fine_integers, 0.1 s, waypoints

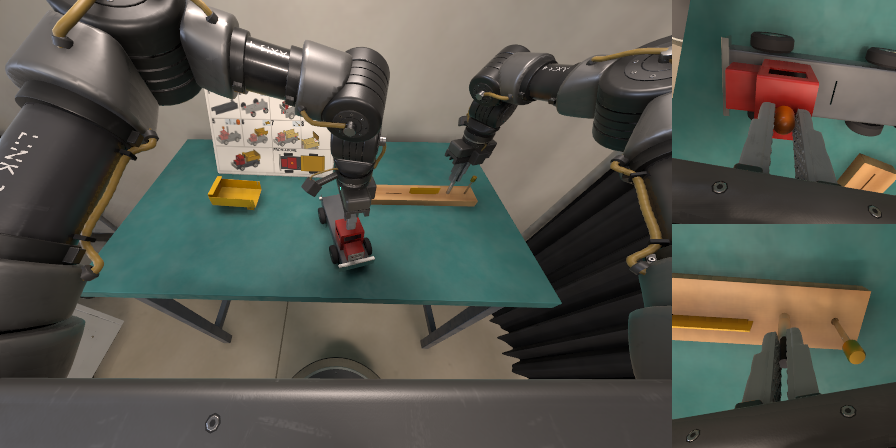R 657 -361 88, 0 0 -100, 27 -96 0, 7. L 455 -31 129, -1 0 -100, 99 17 -1, 17. Base. Head 0 52. Camera 125 0 536, 62 0 -79, 0 -100 0
65721,-36129,8837,31092,4307,-16,686,45529,-3144,12936,-20214,-23932,64,1708,0,0,0,23,9058

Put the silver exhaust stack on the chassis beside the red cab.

65693,-36185,8828,31070,4132,-148,13,45553,-3061,12820,-20287,-24006,86,47,-1,0,1,166,9033
